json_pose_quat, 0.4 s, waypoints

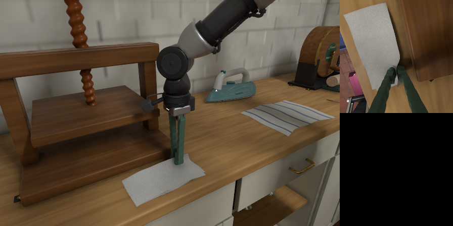R 482 -456 25, 1 0 -100, -4 -100 -1, 2. Camera 740 -28 372, -45 -80 -39, -87 50 -2
{"arm": {"position": [0.482, -0.456, 0.025], "rotation": [0.003, -1.000, 0.019, -0.003], "gripper": 0.002}}

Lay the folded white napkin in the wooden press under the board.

{"arm": {"position": [0.481, -0.453, 0.022], "rotation": [0.001, -1.000, 0.020, -0.002], "gripper": 0.000}}
